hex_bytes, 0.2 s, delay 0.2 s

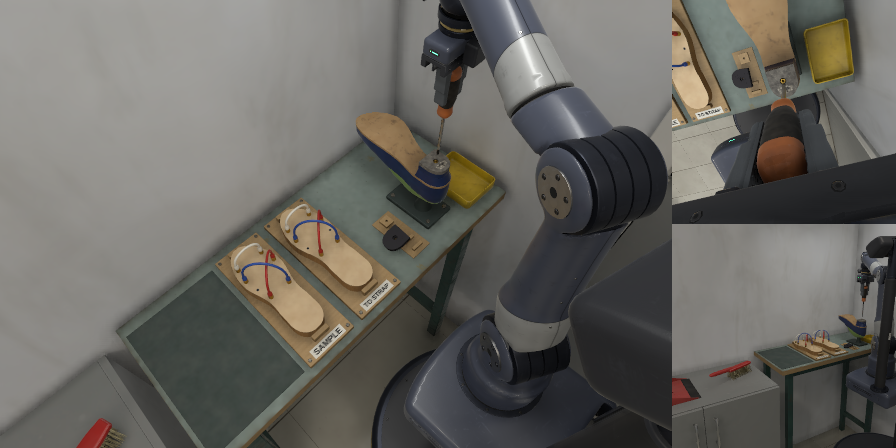R 154 537 619, -1 100 0, 72 0 69, 29. Base. Camera 884, -6 83 55, 100 7 0

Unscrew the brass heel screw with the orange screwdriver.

7FD7F57FD800800800FFF800800800
